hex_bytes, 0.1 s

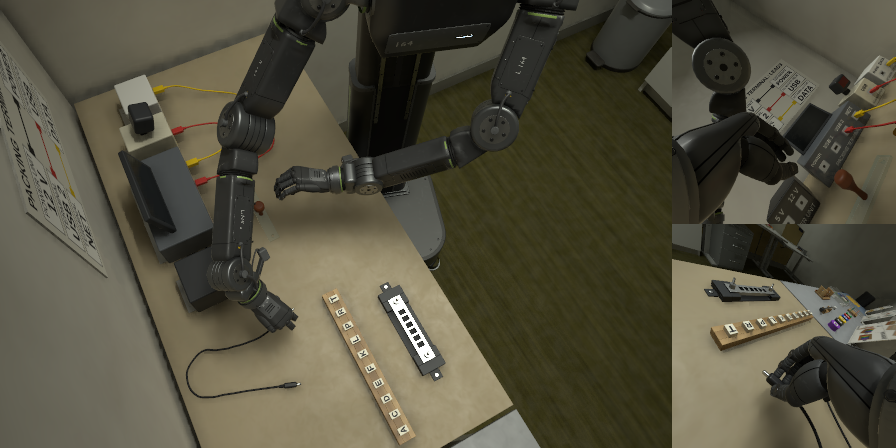R -106 1132 297, 8 99 9, 76 0 -64, 7, tips 13 30 105, 19 50 105, 4 49 105, -8 36 47, -18 35 43. L -116 1054 576, -72 67 -17, 69 72 -9, 9, tips 13 -28 105, 18 -50 106, 3 -50 106, -10 -51 102, -23 -52 92. Base. Camera 1198, 1 91 42, 100 -1 0

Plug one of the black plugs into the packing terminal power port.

8307B1806817800746FFF800800800800800800800800800800800800800800800800800800800800800E34800800800800800800800800800800800800800800800800800800
